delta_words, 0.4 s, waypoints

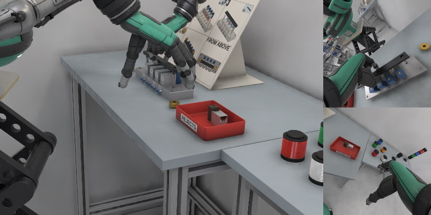R -5 280 851, 0 100 0, 98 0 18, 96, tips 15 -12 123, 21 106 124, 4 106 125, -13 107 122, -28 104 102. L 6 385 1360, -1 100 -4, 90 3 43, 6, tips 17 -32 124, 18 -61 125, 7 -45 62, -11 -43 56, -22 -41 51. Camera 466, 1 36 93, 100 -2 0

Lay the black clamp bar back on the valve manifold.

R right 0 L left 1 down 5 close 6t503479492i502520492m500500500r500500500l500500500
